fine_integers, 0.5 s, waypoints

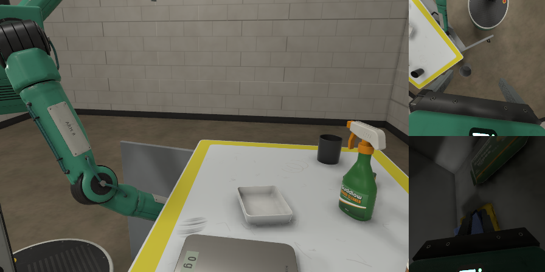R 638 -510 65, 77 -34 -53, -63 -49 -60, 23. L 576 -61 900, 0 0 -100, 0 100 0, 110. Camera 1 -1155 763, 55 77 -32, 82 -58 0
63825,-50993,6463,-21468,14755,-14139,2274,57561,-6106,89981,15,-31393,-26,11000

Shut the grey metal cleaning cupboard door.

64966,-51125,6878,-22339,14059,-14737,674,57519,-6113,90001,15,-31406,-11,11000
